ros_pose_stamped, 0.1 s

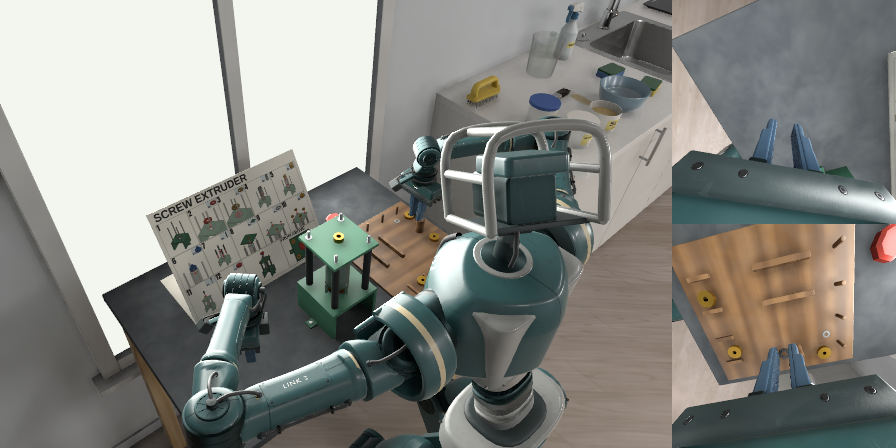R 417 -248 111, 1 -1 -100, 100 2 1, 14. L 352 340 85, 1 0 -100, 84 -54 1, 22. Base. Camera -268 654 1090, 55 -49 -68, -65 -76 2
right_pose: {position: {x: 0.4170, y: -0.2479, z: 0.1106}, orientation: {x: 0.701, y: 0.713, z: 0.002, w: 0.006}}
right_gripper: {position: 0.0142}
left_pose: {position: {x: 0.3519, y: 0.3402, z: 0.0845}, orientation: {x: 0.878, y: 0.478, z: 0.006, w: 0.004}}
left_gripper: {position: 0.0218}
base: {forward: 0.0000, left: 0.0000, turn_left: 0.000}

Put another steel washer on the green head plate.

right_pose: {position: {x: 0.4102, y: -0.2188, z: 0.1529}, orientation: {x: 0.677, y: 0.736, z: 0.002, w: 0.001}}
right_gripper: {position: 0.0076}
left_pose: {position: {x: 0.3519, y: 0.3404, z: 0.0845}, orientation: {x: 0.878, y: 0.478, z: 0.006, w: 0.004}}
base: {forward: 0.0000, left: 0.0002, turn_left: 0.000}
